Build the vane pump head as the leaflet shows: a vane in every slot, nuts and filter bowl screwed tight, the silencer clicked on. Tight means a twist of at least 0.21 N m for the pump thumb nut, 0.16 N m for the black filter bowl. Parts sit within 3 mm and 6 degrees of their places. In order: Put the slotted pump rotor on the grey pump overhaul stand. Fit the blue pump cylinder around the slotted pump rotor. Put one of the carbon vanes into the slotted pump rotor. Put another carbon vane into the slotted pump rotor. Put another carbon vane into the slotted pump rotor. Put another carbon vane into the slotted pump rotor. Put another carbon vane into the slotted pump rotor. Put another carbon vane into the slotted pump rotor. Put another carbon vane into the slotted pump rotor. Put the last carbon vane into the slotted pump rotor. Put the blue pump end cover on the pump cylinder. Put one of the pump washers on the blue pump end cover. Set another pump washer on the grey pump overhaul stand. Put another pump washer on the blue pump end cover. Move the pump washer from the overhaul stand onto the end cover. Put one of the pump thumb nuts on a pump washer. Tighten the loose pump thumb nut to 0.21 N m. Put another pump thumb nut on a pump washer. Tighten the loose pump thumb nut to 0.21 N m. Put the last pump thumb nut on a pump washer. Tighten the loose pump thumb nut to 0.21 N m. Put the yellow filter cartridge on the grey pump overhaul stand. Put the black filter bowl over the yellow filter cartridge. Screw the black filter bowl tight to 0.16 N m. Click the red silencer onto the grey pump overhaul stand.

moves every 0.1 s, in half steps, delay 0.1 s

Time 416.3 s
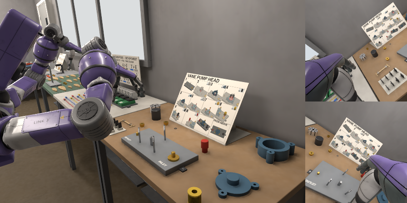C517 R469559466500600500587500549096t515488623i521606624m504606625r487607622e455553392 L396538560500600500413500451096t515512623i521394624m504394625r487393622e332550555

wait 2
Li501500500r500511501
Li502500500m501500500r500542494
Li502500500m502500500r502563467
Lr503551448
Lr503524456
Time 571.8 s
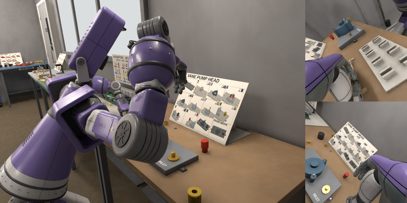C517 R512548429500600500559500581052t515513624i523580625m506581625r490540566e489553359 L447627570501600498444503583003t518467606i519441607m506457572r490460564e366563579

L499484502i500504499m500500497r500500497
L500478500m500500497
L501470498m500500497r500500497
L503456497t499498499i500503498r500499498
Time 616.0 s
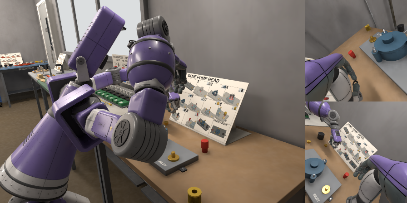C517 R512548430500600500559500580052t515513624i523580625m506581625r490540566e488553359 L514598516501600498452502587003t518467606i518441608m506456566r490459559e439554574

L465494404
L461498403499502502500
L462496405
L462502405500500500500
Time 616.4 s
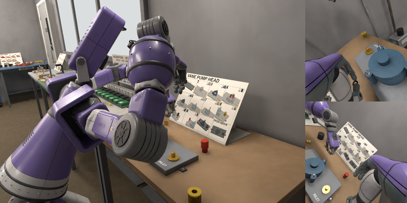C517 R512548430500600500559500580052t515513624i523580625m506581625r490540566e489553359 L506597496500600498452502588003t518467606i518441608m506456566r490459559e444549570

L465502404e535472466
L465502404e538466459
L465504404e543472450
L466510411e540478453
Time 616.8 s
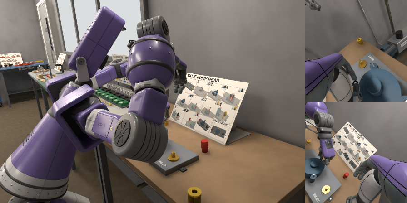C517 R512548430500600500559500580052t515513624i523580625m506581625r490540566e489553359 L498597476501600499452501588003t518467606i518441608m506456566r490459559e452543561

L470516428e534484458
L479526455
L489524479
L497514492
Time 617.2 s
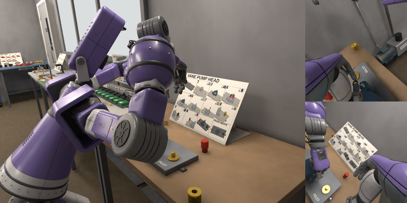C517 R512548429500600500559500580052t515513624i523580625m506581625r490540566e489553359 L493601463500600499452501588003t518467606i518441608m506456566r490459559e457542555

hold
hold
hold
L497504501498500499500
L497506503
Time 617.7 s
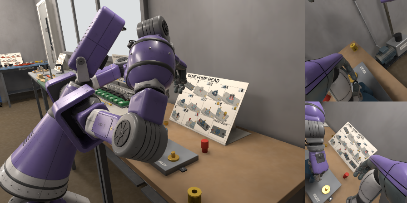C517 R512548430500600500559500580052t515513624i523580625m506581625r490540566e489553359 L493602462501600498452502588003t518467606i518441608m506456566r490459559e457543555

hold
L499502502
L500502500
L502502501
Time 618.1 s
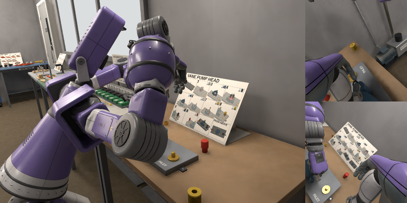C517 R512548430500600500559500580052t515513624i523580625m506581625r490540566e489553359 L492603463501600497452503588003t518467606i518441608m506456566r490459559e457543555

hold
L501502498
hold
L499500497
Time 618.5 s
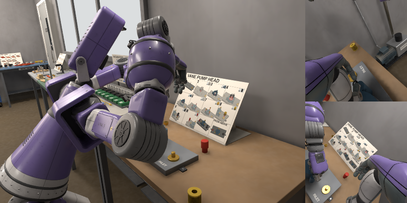C517 R512548430500600500559500580052t515513624i523580625m506581625r490540566e489553359 L492604463501600497452503588003t518467606i518441608m506456566r490459559e458543555

L498500499
hold
L497502501
L497502503
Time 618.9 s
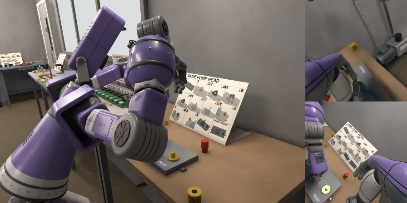C517 R512548430500600500559500580052t515513624i523580625m506581625r490540566e489553359 L492604463501600498452503588003t518467606i518441608m506456566r490459559e457543555

hold
L501502503
Lt500498499i501505497m500500499r500499499
L500504500
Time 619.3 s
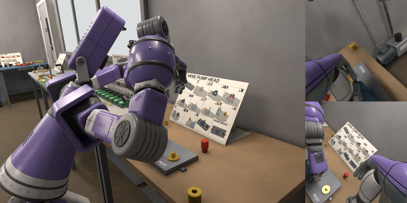C517 R512548429500600500559500580052t515513624i523580625m506581625r490540566e489553359 L492604463501600497452503588003t517466606i518441608m506456566r490458558e457543556

hold
hold
Lt500497499i501504499
hold
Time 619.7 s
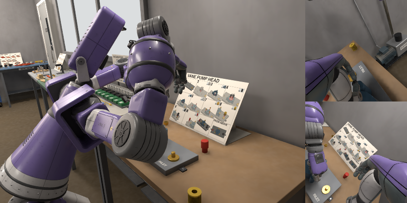C517 R512548430500600500559500580052t515513624i523580625m506581625r490540566e489553359 L492604463501600498452503588003t517467606i519442607m506456565r490458558e457544555

L500498500
L500494500
L500490500
L500490500
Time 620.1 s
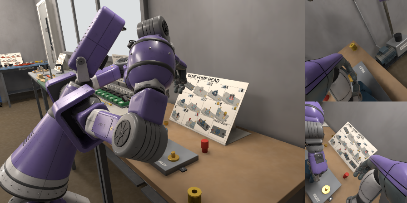C517 R512548430500600500559500580052t515513624i523580625m506581625r490540566e489553359 L492603463501600498452503588003t517467607i519443607m506456565r490458558e457543555

hold
hold
hold
L502502501496500509500
L504502500492500520500
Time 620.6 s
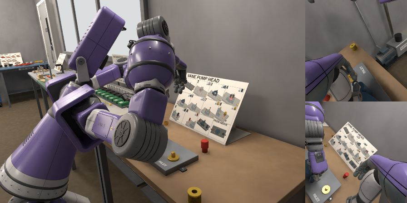C517 R512548430500600500559500580052t515513624i523580625m506581625r490540566e489553359 L492603463500600497452502588003t517467607i519443607m506456565r490458558e457544556

L504504500489500528500
L504504500492500527500e509530499
L502506501495500517500
L500506500
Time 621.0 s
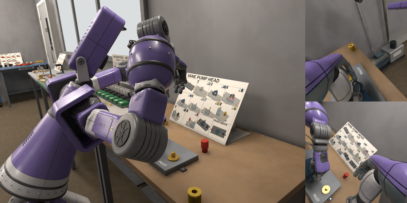C517 R512547430500600500559500580052t515513624i523580625m506581625r490540566e488553359 L492603462482598491452499587003t517467607i519443607m506456565r490458558e459550556

L500506500
L502504501
L503504499t501496497i500502499
hold
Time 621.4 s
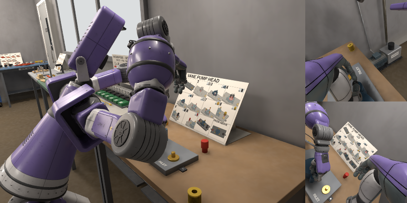C517 R512548430500600500559500580052t515513624i523580625m506581625r490540566e488553359 L492604462481598491452499588003t517467607i519443607m506456565r490458558e459550555

L501500498
L499498497
L498500499
L498500499
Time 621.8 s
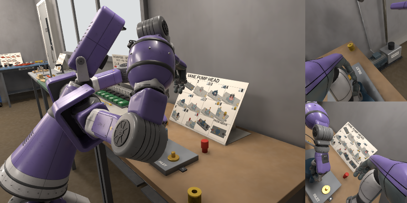C517 R512548430500600500559500580052t515513624i523580625m506581625r490540566e488553359 L492604462481598491452499588003t518467607i519442607m506456565r490458558e459550555

hold
L499500502
L499502502
L502502501
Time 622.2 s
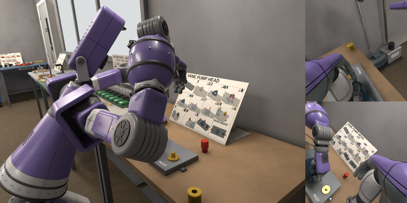C517 R512548430500600500559500580052t515513624i523580625m506581625r490540566e488553359 L492604462481598491452499588003t517466606i519442607m506456565r490458558e459550556

L503502499
L501502498
L500502500
hold
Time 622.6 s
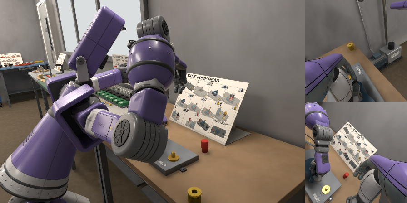C517 R512548430500600500559500580052t515513624i523580625m506581625r490540566e488553359 L492605462481598491452499588003t518466606i519442607m506456565r490458558e459551556

hold
hold
Lt500499499i500502500
Lt500501500i500501500
Li500499500
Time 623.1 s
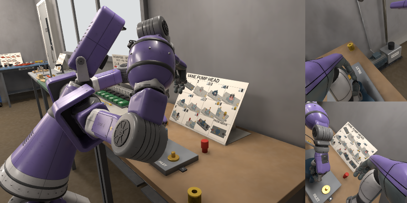C517 R512548430500600500559500580052t515513624i523580625m506581625r490540566e488553359 L492605462481598491452499588003t518467606i518442608m506456565r490458558e459551556

Lt500502500i500498499
Lt500503500i500497500
Lt500506501i499493500m500501503r500501503
Lt500504500m500500506r500501505
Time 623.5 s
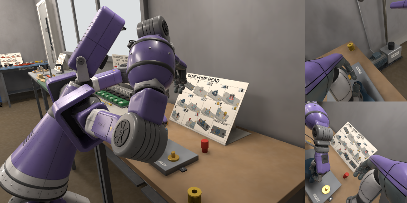C517 R512548430500600500559500580052t515513624i523580625m506581625r490540566e488553359 L492605462481598491452499588008t517470606i518438608m506456566r490458558e459551556

Lm500500506r500502506
Lm500500506r500501505
hold
L499490502500502500500r500500502
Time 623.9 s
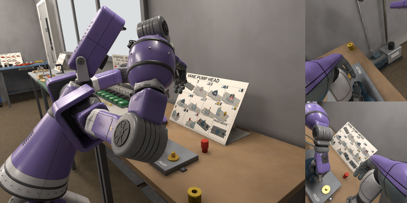C517 R512548430500600500559500580052t515513624i523580625m506581625r490540566e488553359 L492605462481598491452499588012t518472606i517434608m506456573r490460565e459551556

L499472504501504498500e497486503
L486462514500510496500e484482513
L466464527498522495500e476494529
L448474540498532493500e467508539
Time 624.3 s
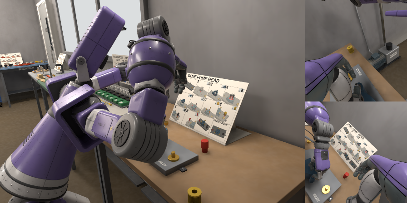C517 R512548429500600500559499580052t515513624i523580625m506581625r490540566e488553359 L489599465483598492459500591012t518472606i517434608m506456574r490460566e456548559

L439484547499536491500e462518543
L436494548499536491500e456522547
L436500548498536493500e455524544
L435510550498538493500e454524540
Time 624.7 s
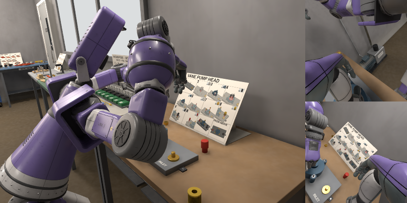C517 R512547430500600500559499580052t515513624i523580625m506581625r490540566e488553359 L476596475488599494483503599012t518472606i517434608m506456574r490460566e447552568

L436522552499538491500
L442536548499538491500
L452552539498538493500
L468564526498536493500
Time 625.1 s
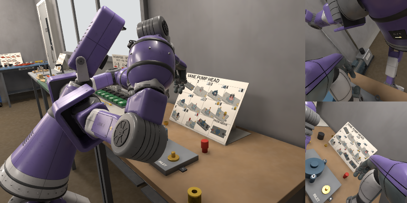C517 R512547430500600500559499580052t515513624i523580625m506581625r490540566e488553359 L465604485494600496511505599012t518472606i517434608m506456574r490460566e438560575

L480572518499536491500
L487568510498532493500e501538496
L490560503500524496500
L494544500501514496500
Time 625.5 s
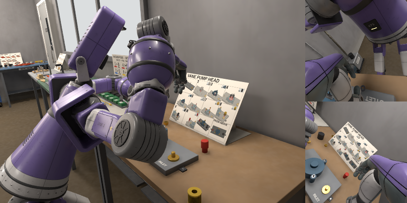C517 R512548430500600500559500580052t515513624i523580625m506581625r490540566e489553359 L461618488498600496533505594012t518472606i517434608m506456574r490460566e437569575

L498520499
hold
L500500500
hold
L500502500
L503506499
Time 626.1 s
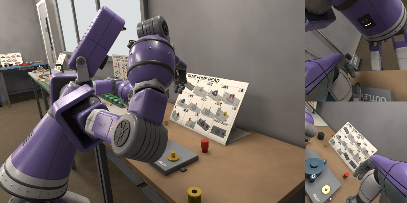C517 R512548430500600500559500580052t515513624i523580625m506581625r490540566e489553359 L461620488499600496535504594012t518472606i517434608m506456574r490460566e437571575

L503508499
L503508499
L501506498
L500506500
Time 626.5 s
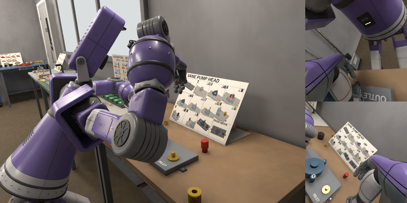C517 R512548430500600500559500580052t515513624i523580625m506581625r490540566e489553359 L462622487499600496535504594012t518472606i517434608m506456574r490460566e438572574

hold
L500504500
hold
L500502500
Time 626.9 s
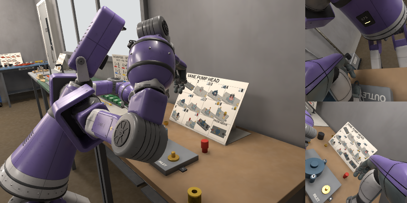C517 R512548430500600500559500580052t515513624i523580625m506581625r490540566e489553359 L462623487499600496535504594012t518472606i517434608m506456574r490460566e438572574

L500500500
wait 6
L501502503503500499500
L502502507
L503500510503500499500t499501501
L504500512
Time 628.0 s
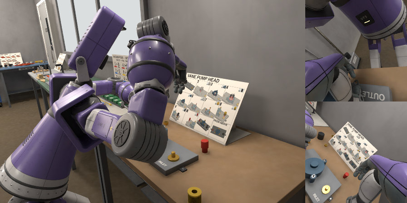C517 R512548429500600500559500580052t515513624i523580625m506581625r490540566e489553359 L462623489499600498535502594012t517472606i517434608m506456574r490460566e437572574

L505500510
L505502510t500501501
L505502510
L505502510
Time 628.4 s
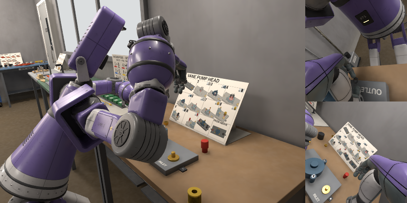C517 R512548429500600500559500580052t515513624i523580625m506581625r490540566e489553359 L463623491499600498535502594012t517472606i517434608m506456574r490460566e436571575

L504502512
L505500510
Lt501502500
hold
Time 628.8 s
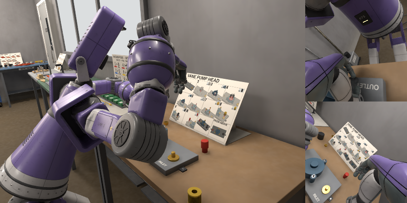C517 R512548430500600500559500580052t515513624i523580625m506581625r490540566e489553359 L464623493499600498535502594012t517473607i517434608m506456574r490460566e435571576

hold
hold
L498500499t500498500
L495502496t500497499i501503499
L493502495498500499500t500492497i501508497m500500497r500500497
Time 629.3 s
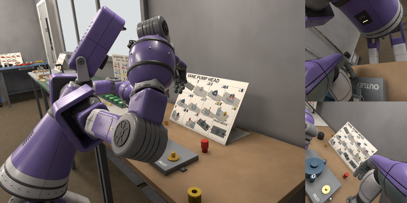C517 R512548430500600500559500580052t515513624i523580625m506581625r490540566e489553359 L463623492499600498535502594012t518472606i518434607m506456574r490460566e435572576

Lt501488496i502512495
Lm500500497r500500497
L500502500t500504503i499495503m500500503r500500502
L500504500m500500502r500500503
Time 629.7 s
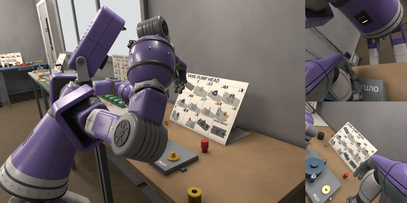C517 R512548430500600500559500580052t515513624i523580625m506581625r490540566e489553359 L463623492500600497535503594000t518463603i519444604m506457571r490460563e435572576

L501504498t499508503m500500502
L500500500i499495502m500500501
Lt499504502i499497502
hold
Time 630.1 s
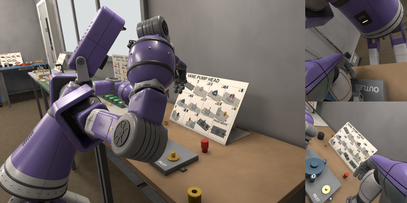C517 R512548430500600500559500580052t515513624i523580625m506581625r490540566e489553359 L463623492500600497535503594008t517470606i518436608m506457574r490460566e435572576

L500502500t500503501
Lt500503501
hold
Lt500498501i500503500
Lt500496501i501505500
L500504500t500496500i501505500
Lt500496500i501505500
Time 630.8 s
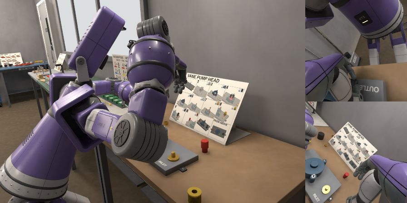C517 R512548430500600500559500580052t515513624i523580625m506581625r490540566e489553359 L463623492500600497535503594005t517468606i518440608m506457574r490460566e435572576

Li500505500
Lt500501500i499500500
Lt500500499i500502499r500500499
L500502500t501499498i501503498m500500497r500500497
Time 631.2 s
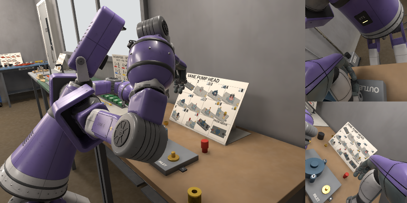C517 R512548429500600500559500580052t515513624i523580625m506581625r490540566e489553359 L462623492500600497535503594003t517467606i518441607m506457574r490460566e435572576

L502496501
L502488501t500497499i500504499m500500497r500500497
L500480500i500504499m500500497r500500497
L498476499
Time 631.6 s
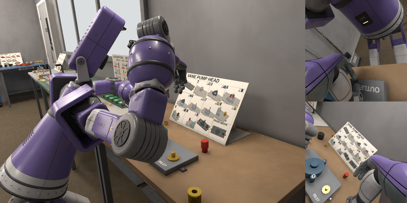C517 R512548430500600500559500580052t515513624i523580625m506581625r490540566e489553359 L463621492500600497535503594003t518467606i518441608m507457570r490460562e435571576

L500466500500494500500m500500497r500500497
L502454501500488500500
L504436500499482502500m500500497r500499498
L510422497499478502500e493452508
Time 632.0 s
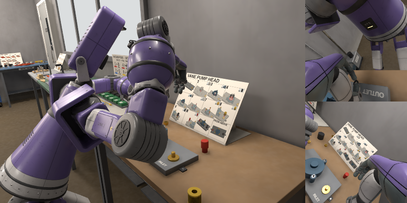C517 R512548430500600500559500580052t515513624i523580625m506581625r490540566e489553359 L463611492500600497528503596003t518467606i518441608m507457567r490459559e434566577

L521422491500476500500e505448498
L536428486500474500500e514454493
L549462480499476502500e525474486
L555496481500480500500
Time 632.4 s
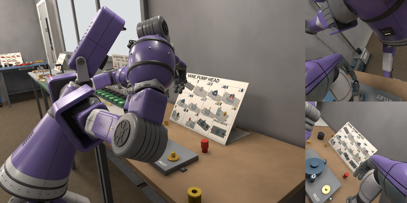C517 R512547429500600500559500580052t515513624i523580625m506581625r490540566e489553359 L470597489500600497510503599003t518467606i518441608m507457566r490459558e436557576

L543522485500486500500
L522530494500490500500
L507520498
hold
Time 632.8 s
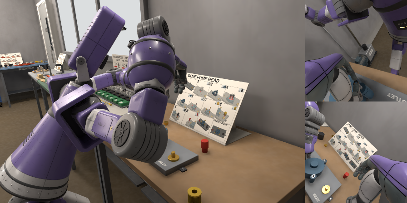C517 R512548430500600500559500580052t515513624i523580625m506581625r490540566e488553359 L476602487500600497502503600003t518467606i518441608m507457566r490459558e440559574

hold
L500502500
L501506498
L501510498
L501510498
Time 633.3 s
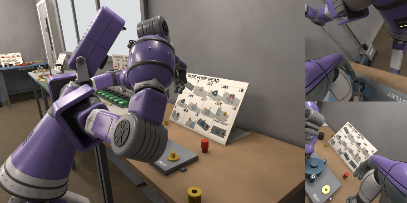C517 R512548430500600500559500580052t515513624i523580625m506581625r490540566e488553359 L476603487500600497502503600003t518467606i518441608m507457566r490459558e440559574

L501508498
L501506498
hold
hold
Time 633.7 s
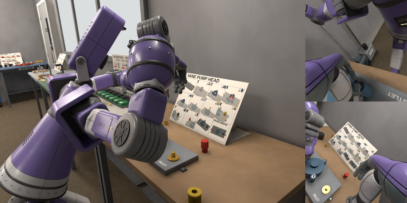C517 R512548430500600500559500580052t515513624i523580625m506581625r490540566e488553359 L476604486500600497502503600003t518467606i518441608m507457566r490459558e440560574

L501504498
L499504497
L498504499
hold
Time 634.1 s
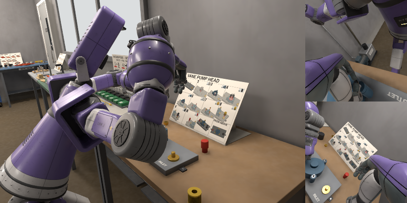C517 R512548430500600500559500580052t515513624i523580625m506581625r490540566e488553359 L476604486500600497502503600003t518467606i518441608m507457566r490459558e440560574

L497504501
hold
L500504500i501505497m500499499r500499499
L503500499
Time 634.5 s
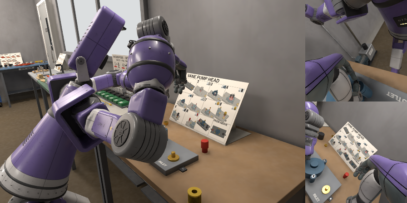C517 R512548429500600500559500580052t515513624i523580625m506581625r490540566e488553359 L476604487500600497502503600003t518467606i518441608m507457565r490459558e440561574

L504500500
L502500501
L500502500
L498502499
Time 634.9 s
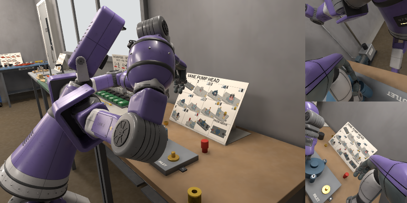C517 R512548430500600500559500580052t515513624i523580625m506581625r490540566e488553359 L476605487500600497502503600003t518467607i518442608m507456565r490458557e440561574

hold
hold
hold
Lt499499499i500502499
Lt501500500i500501500
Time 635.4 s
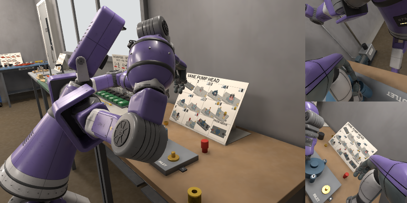C517 R512548430500600500559500580052t515513624i523580625m506581625r490540566e488553359 L476605487500600497502503600003t518467607i518442608m507456565r490458557e440561574

Lt500501500i500499500
Lt500502500i500498500
Lt500503500i500497500
Lt499506500i499493500m500501504r500501503
